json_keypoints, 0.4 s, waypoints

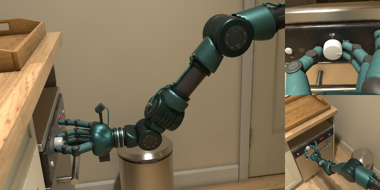R 93 -932 646, 1 -100 0, -100 -1 -2, 38, tips 0 -29 144, 35 82 144, 12 27 146, -12 27 146, -35 79 144. Camera 1041 -790 1113, -94 10 -34, 12 99 -6
{"arm": {"points": [92.6, -812.4, 646.3, 122.4, -932.2, 647.0, 64.5, -932.6, 646.0], "thumb": [0.0, -29.1, 143.9], "index": [34.5, 81.8, 143.6], "middle": [11.5, 27.0, 146.3], "ring": [-11.5, 27.0, 146.2], "little": [-34.5, 79.2, 144.0]}}

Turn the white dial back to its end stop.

{"arm": {"points": [92.7, -812.5, 646.4, 135.4, -932.2, 647.4, 51.8, -932.8, 645.9], "thumb": [0.0, -41.8, 144.0], "index": [34.5, 100.9, 130.5], "middle": [11.5, 39.8, 146.4], "ring": [-11.5, 39.7, 146.2], "little": [-34.5, 101.6, 130.2]}}
